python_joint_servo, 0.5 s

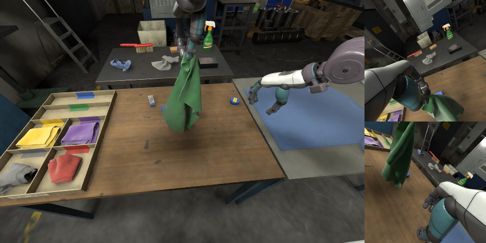R joints 142 88 -118 128 81 -52 14, 569 -364 1032, 0 0 -100, 88 48 0, 54, tips 21 21 153, 30 95 154, 5 95 154. L joints 152 21 -107 113 84 -83 104, 640 -73 1219, 0 0 -100, -97 -23 0, 0, tips 18 -49 152, 31 -66 154, 6 -69 154. Torso joints 460. Base. Head -6 50. Camera 201 -8 1413, 63 -6 -77, -10 -100 0
right.servo_j([2.471, 1.541, -2.061, 2.231, 1.418, -0.910, 0.242])
right.gripper.move(0.054)
right.move_thumb(0.021, 0.021, 0.153)
right.move_index(0.030, 0.095, 0.154)
right.move_middle(0.005, 0.095, 0.154)
left.servo_j([2.650, 0.361, -1.861, 1.971, 1.468, -1.441, 1.813])
left.gripper.move(0.000)
left.move_thumb(0.018, -0.049, 0.152)
left.move_index(0.031, -0.066, 0.154)
left.move_middle(0.006, -0.069, 0.154)
torso.move(0.460)
base.move(0.000, 0.000, 0.000)
head.move(-0.099, 0.881)

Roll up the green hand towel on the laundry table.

right.servo_j([2.474, 1.553, -2.045, 2.196, 1.530, -0.910, 0.076])
right.move_middle(0.005, 0.094, 0.154)
left.servo_j([2.668, 0.283, -1.856, 1.895, 1.579, -1.624, 2.063])
left.move_thumb(0.024, -0.074, 0.142)
left.move_index(0.029, -0.050, 0.147)
left.move_middle(0.006, -0.059, 0.150)
